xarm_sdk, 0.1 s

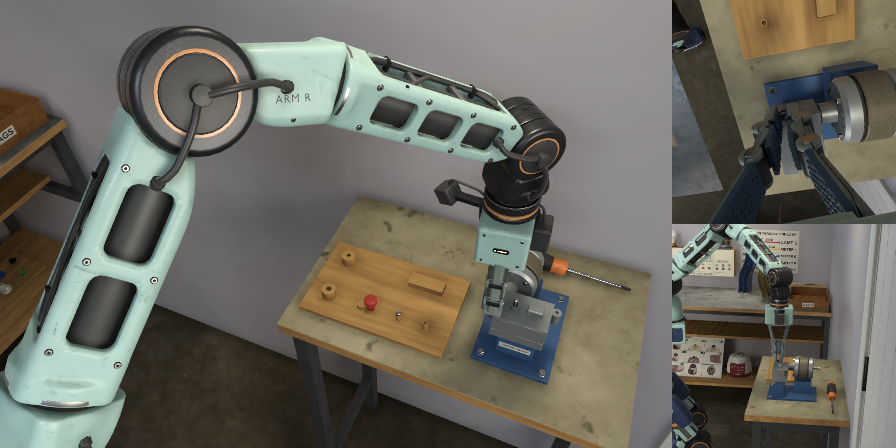R 410 -412 115, 1 -2 -100, 98 -21 1, 7. Base. Camera -95 -310 773, 69 15 -71, 14 -99 -8
arm.set_servo_cartesian([409.8, -411.8, 114.8, 179.5, 0.8, 77.7])
arm.set_gripper_position(45)
base.move(0.0, 0.0, 0.0)

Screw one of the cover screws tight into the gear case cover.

arm.set_servo_cartesian([409.8, -412.0, 115.0, 179.6, 0.8, 85.1])
arm.set_gripper_position(0)
base.move(0.0, 0.2, 0.0)
